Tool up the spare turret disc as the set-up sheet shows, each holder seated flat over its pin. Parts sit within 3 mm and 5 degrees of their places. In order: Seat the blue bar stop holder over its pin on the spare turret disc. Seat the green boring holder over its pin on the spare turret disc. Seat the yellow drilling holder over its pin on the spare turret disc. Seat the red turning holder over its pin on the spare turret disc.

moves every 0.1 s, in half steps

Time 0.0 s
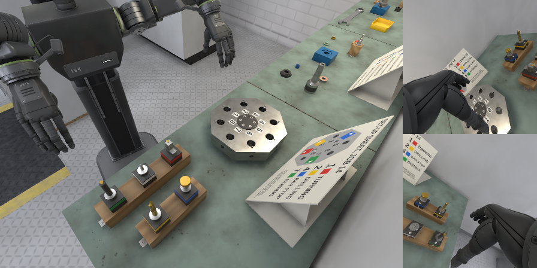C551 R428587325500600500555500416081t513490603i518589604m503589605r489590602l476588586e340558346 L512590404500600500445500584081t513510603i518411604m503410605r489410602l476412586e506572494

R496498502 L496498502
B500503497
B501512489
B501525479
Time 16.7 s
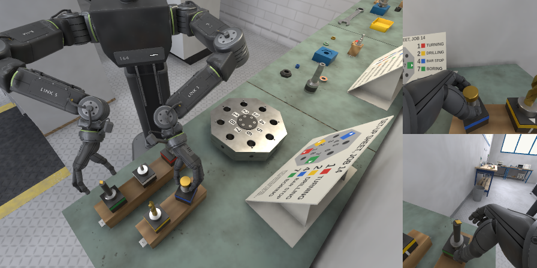C551 R431638321540583461430500428069t513499604i518580605m503580605r490580602l476581589e363577378 L491644322484581444408508538030t513483605i517440606m503440605r489439602l477436592e525584407

Lt500496500i500506500m500505500r500505500l500504500
Lt500495500i500506500m500505500r500505500l500504500
Lt500495500i500502500m500505500r500506500l500504500
Lt500495500m500505500r500506500l500505500
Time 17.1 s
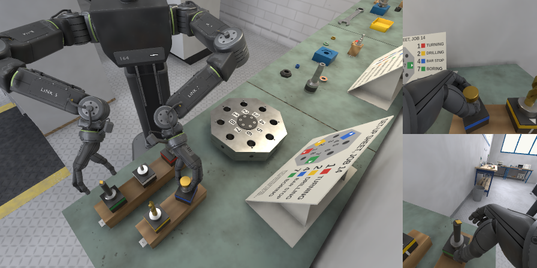C551 R431638321540583461430500428069t513499604i518580605m503580605r490580602l476581589e363577378 L491644322484581444408508538020t513477605i517443606m503446605r489446602l477441592e525584407

Lt500495500m500505500r500506500l500505500
Lt500495500m500503500r500506500l500506500
Lt500495500m501500500r500506500l500506500
L499498503t500496499i500504499m501502499r500503499l500505500
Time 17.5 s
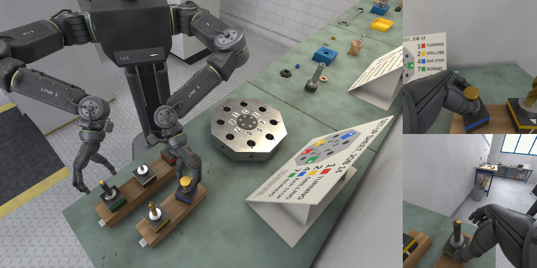C551 R431638321540583461430500428069t513499604i518580605m503580605r490580602l476581589e363577378 L491644322484582444408508538016t513474605i517443606m503447606r489450603l476448592e525584407

Lt501488496i500508498m500505498
L499500503500498500500t502481493i500512497m500507498
L499498503t502481492m500507497
Lt502481493i500511497r501503500l501501500
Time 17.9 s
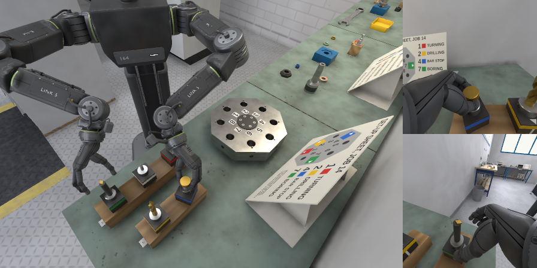C551 R431638320540583461430500428069t513499604i518580605m503580605r490580602l476581589e363577378 L491644322485582444408508538013t513473604i518446605m503448605r489451602l477450592e524584407

L499494503
L499490503
L499484503
L499474503e498484501
L499462503
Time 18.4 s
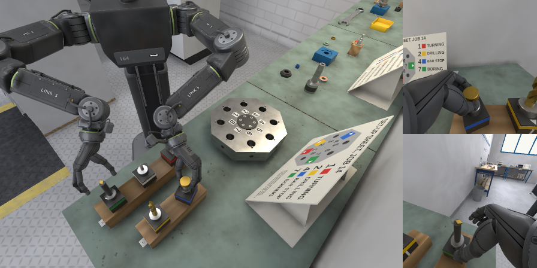C551 R431638320540583461430500428069t513499604i518580605m503580605r490580602l476581589e363577378 L491644322485582445408508538014t512473604i518445606m503448605r490452603l477451592e524584407

L498452505
L499460507
L500468509
hold
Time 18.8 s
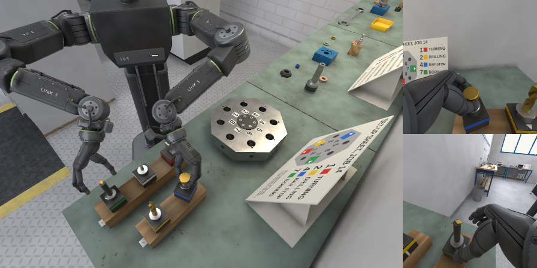C551 R431638320540583461430500428069t513499604i518580605m503580605r490580602l476581589e363577378 L491639322485582444408508538014t511473604i518445606m503448605r490452603l477451592e525580408

Lt505480493
hold
hold
hold
L499490507
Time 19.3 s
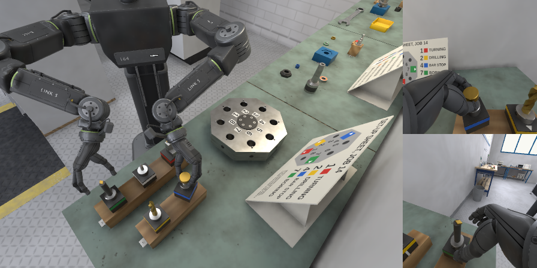C551 R431638320540583461430500428069t513499604i518580605m503580605r490580602l476581589e363577378 L491638322485582444408508538014t512473604i518445606m503449605r490452603l477451592e525580408

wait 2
L499486507
L499468507
L499446507
L499422507t506480492i499511496m501506498e502464508
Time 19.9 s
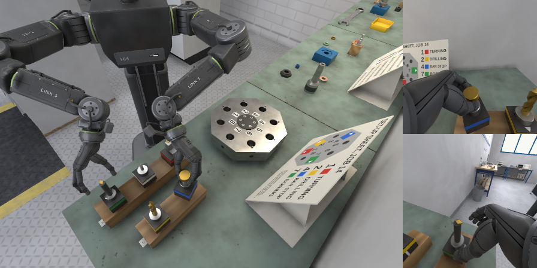C551 R431638320540583461430500428069t513499604i518580605m503580605r490580602l476581589e363577378 L491635323485582444408508537014t512473604i518445606m503448605r490453603l477451592e526579409

L504410512500504500500e506448515
L534422534500514500500e542450541
L566448560500524500500e583464571
L592470582500532500500e613484601
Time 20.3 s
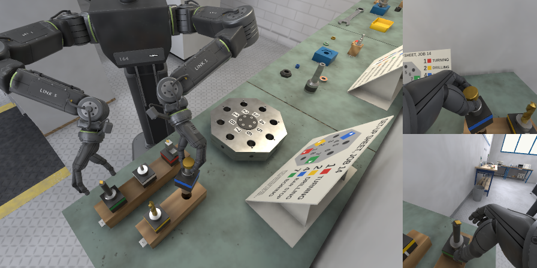C551 R431638320540583461430500428069t513499604i518580605m503580605r490580602l476581589e363577378 L495623327481582446411508544013t514473604i517445605m504449606r490454602l477451592e533570416

L603482590500536500500e614500616
L602488593500538500500e607512629
L599488592500538500500e593518636
L596488591500538500500e580526641
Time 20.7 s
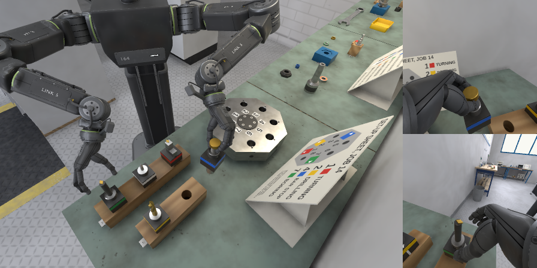C551 R432638320540583461430500428069t513499604i518580605m503580605r490580602l476581589e363577378 L514621342470582451422509563013t514473604i517445605m504449606r490454602l477451592e553571438

L596488591501538502500e566536644
L598488590501538502500e551546643
L598488590500538500500e537562632
L597488589500538500500e522560622
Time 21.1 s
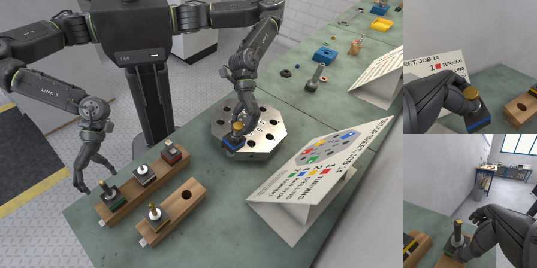C551 R432638321540583461430500428069t513499604i518580605m503580605r490580602l476581589e363577378 L531621358459582460439508579013t514473604i517445605m504448606r490454602l477451592e563579464

L599486588498538501500
L596486587498538501500
L596484587498538501500
L596484587500538500500t504481493
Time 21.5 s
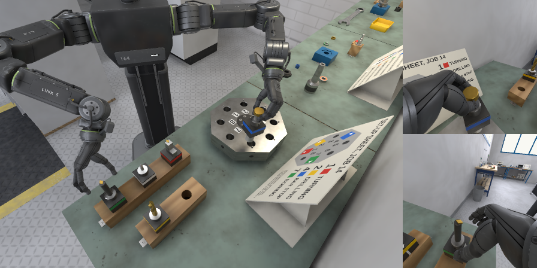C551 R432638321540583461430500428069t513499604i518580605m503580605r490580602l476581589e363577378 L549620373451582470458508591014t513473604i517445605m504448606r490454602l477451592e565589483

L596484587498538501500
L595484588498538501500
L594486586498538501500
L586490581500536500500
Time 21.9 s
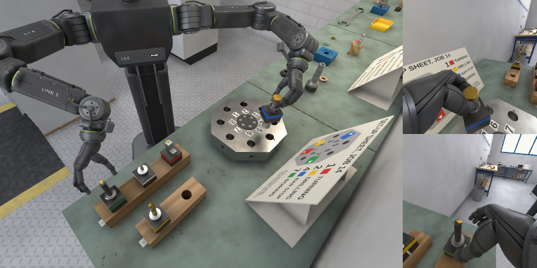C551 R432638321540583461430500428069t513499604i518580605m503580605r490580602l476581589e363577378 L567620388445582482480508598014t513473604i517445605m504448606r490454602l477451592e563593490

L576496570500532500500
L551510550500524500500
L527518529
L509514513
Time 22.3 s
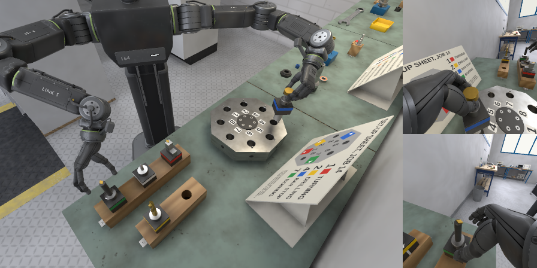C551 R432638321540583461430500428069t513499604i518580605m503580605r490580602l476581589e363577378 L578622398443582490495509600014t513473604i517444605m504448606r490454602l477451592e564593489

hold
L497494504
hold
hold
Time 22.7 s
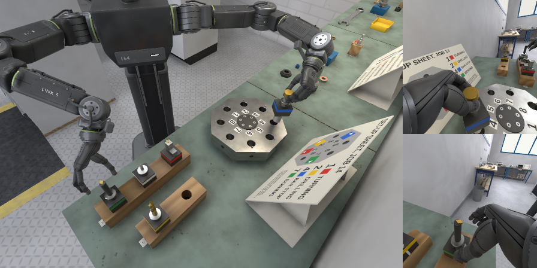C551 R432638321540583461430500428069t513499604i518580605m503580605r490580602l476581589e363577378 L578624399443582491496508600014t513473604i517444605m504448606r490454602l477451592e564593489

hold
hold
L495488503
L492488502m500507497
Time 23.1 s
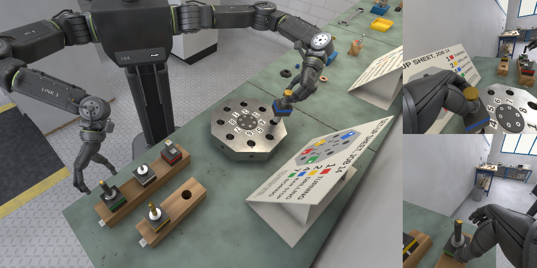C551 R432638320540583461430500428069t513499604i518580605m503580605r490580602l476581589e363577378 L578624398443582491496508600014t513473604i517444605m504448606r490454602l477451592e564593489

hold
hold
L496488502
hold
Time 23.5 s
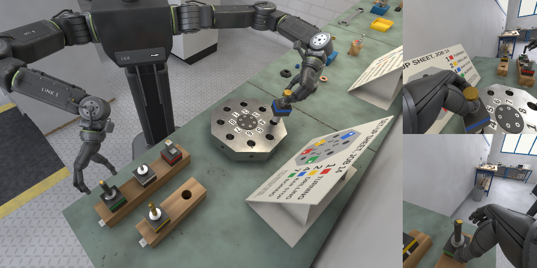C551 R432638321540583461430500428069t513499604i518580605m503580605r490580602l476581589e363577378 L577624398443582491496508600014t513473604i517444605m503448606r490454602l477451592e564593489

hold
L494496506500506500500
L490502507500508500500
L492510506500508500500
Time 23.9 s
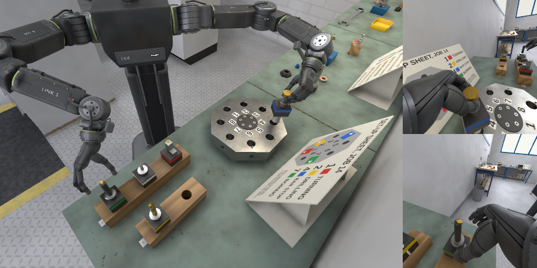C551 R432638321540583461430500428069t513499604i518580605m503580605r490580602l476581589e363577378 L577625399443581492498508600014t513473604i517444605m503448606r490454602l477451592e564593489

L494516506
L496518505
L496520505
L495526507
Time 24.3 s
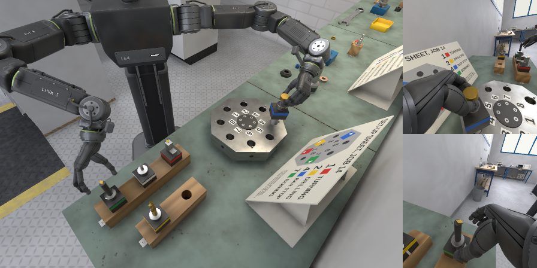C551 R432638321540583461430500428069t513499604i518580605m503580605r490580602l476581589e363577378 L577630399442581493500508600014t513473604i517444605m503448606r490454602l477451592e564593488

L494536510
L494536510
L496532509
L497524506
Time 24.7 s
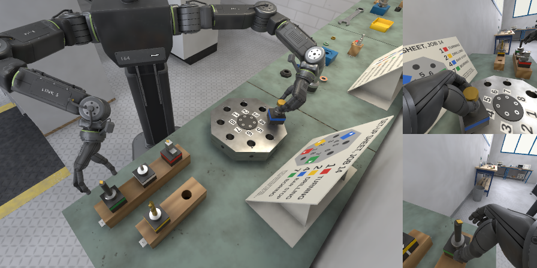C551 R432638320540583461430500428069t513499604i518580605m503580605r490580602l476581589e363577378 L576638400442581493500509600014t513473604i517444605m503448606r490453602l477451592e564593489

L497518504
L497506504
hold
hold
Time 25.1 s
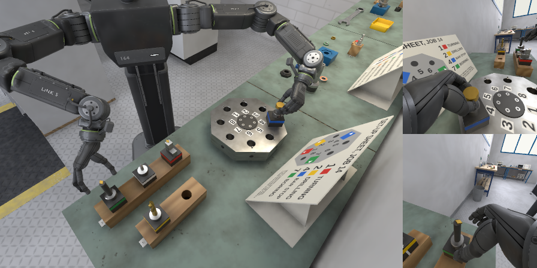C551 R432638321540583461430500428069t513499604i518580605m503580605r490580602l476581589e363577378 L576640400443582493500509600014t513473604i518445605m503448606r490453602l477451592e564593488

hold
R498518501 L496502502t502490498i500506499m500504499
R499538498e512516493 Lt499500500i500500501m500501500r500500501
R503562496e519530490 Lt500501500i500499500m500499500r500499500l500499500
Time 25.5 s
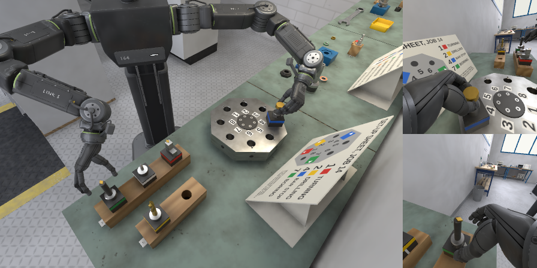C551 R432641320540583461430500428069t513499604i518580605m503580605r490580602l476581589e364579377 L576641400443582493500509600016t513474605i518444606m503448606r490453602l477451592e564593488

R505574493501502497500e527536488 L497500504t500501500i500499500m500498500r500498500l500498500
R506574494 L506486503t500501499i500498499m500497499r500496500l500497500
R503560496 L521466505t500502500i500497500m500497500r500496500l500496500
R502544499 L539436504t500509500i500492499m500491500r500488500l500488500
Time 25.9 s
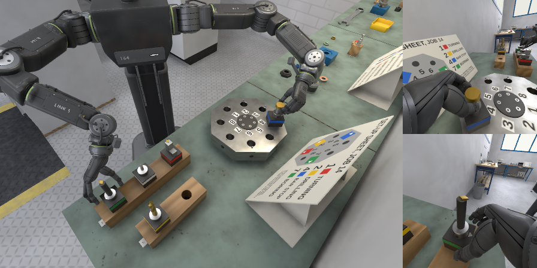C551 R433654319540583461430501429069t513499604i518580605m503580605r490580602l476581589e368585375 L578639400443582493500508600023t512478604i518439606m503445605r490450602l477448592e564593487

R498532501 L542416502t501514500i499487499m500487500r500485500l499486500
R498520501 L509422484t501518499i499483499m500484499r500482500l500480499
L462444459502502499500t500518500i500483500m500483500r500480500l500483498
L420472443i500491500m500487500r500485500l501488498
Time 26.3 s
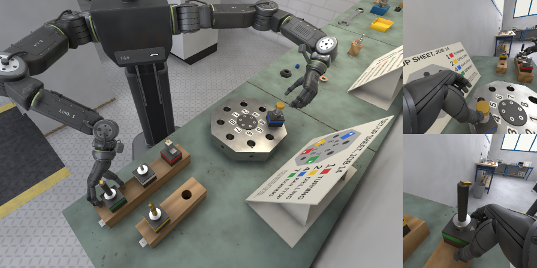C551 R433658319540583461430501429069t513499604i518580605m503580605r490580602l476581589e369589375 L580626398443582494500508600059t513496604i517421605m503427605r490429602l477426592e564591484

L398490437502500499500i500498500r500490500
L389502437i500502500l500497499
L387506438l500498499
L387510438502500499500
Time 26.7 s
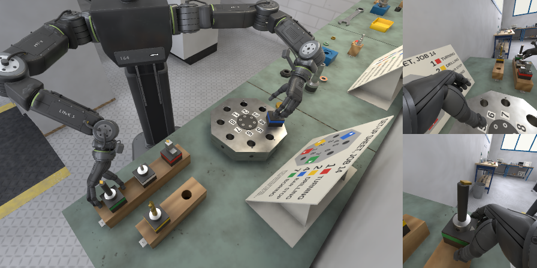C551 R433658319540583461430501429069t513499604i518580605m503580605r490580602l476581589e369589375 L562626386443582495500507600069t512502605i517420605m503420605r490419603l477420590e565590482

L388508435e501480454
L386508436e499472446
L386508436e498470437
L387508438500498500500e495474432
